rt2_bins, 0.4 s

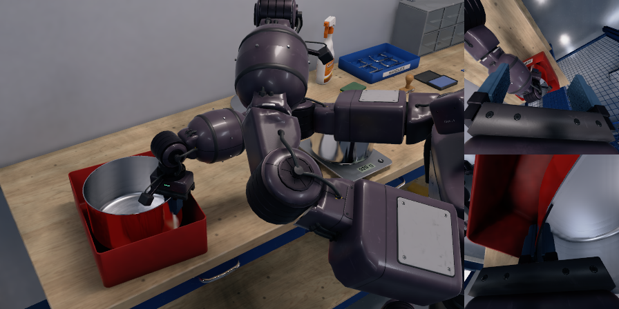R 766 -27 112, 0 1 -100, 99 -13 0, 6. L 533 -30 446, 0 0 -100, 0 100 0, 94. Camera 425 855 930, 17 -80 -58, -98 -21 -1

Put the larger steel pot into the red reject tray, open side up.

0 128 128 116 129 138 128 163 128 128 128 128 128 128 0
